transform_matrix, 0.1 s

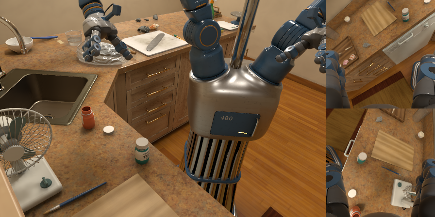R 299 -462 363, 59 46 -67, 78 -52 34, 115, tips 0 -72 116, 15 70 117, -15 70 117. L 318 66 396, 43 -66 -62, -90 -28 -33, 115, tips 0 72 116, 15 -71 117, -15 -71 117. Camera 921 -298 641, -80 0 -60, -5 100 6
right matrix: 0.195 0.783 0.590 0.299 0.720 -0.523 0.456 -0.462 0.666 0.336 -0.666 0.363; gripper: 0.115; thumb: 0.000 -0.072 0.116; index: 0.015 0.070 0.117; middle: -0.015 0.070 0.117
left matrix: -0.045 -0.903 0.428 0.318 -0.698 -0.278 -0.660 0.066 0.715 -0.328 -0.617 0.396; gripper: 0.115; thumb: 0.000 0.072 0.116; index: 0.015 -0.071 0.117; middle: -0.015 -0.071 0.117

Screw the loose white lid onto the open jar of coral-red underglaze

right matrix: 0.195 0.783 0.590 0.299 0.720 -0.523 0.456 -0.462 0.666 0.336 -0.666 0.362
left matrix: -0.045 -0.903 0.428 0.318 -0.698 -0.278 -0.660 0.066 0.715 -0.328 -0.617 0.395
